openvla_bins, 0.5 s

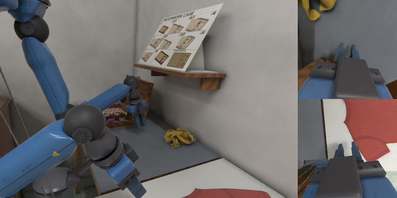R -33 220 451, 39 78 49, 55 23 -80, 28. L -43 133 930, 17 92 35, -75 35 -56, 24. Base. Camera 420, 6 -97 -24

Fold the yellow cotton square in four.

128 128 128 128 128 128 75 188 130 148 114 121 154 105 128 128 128
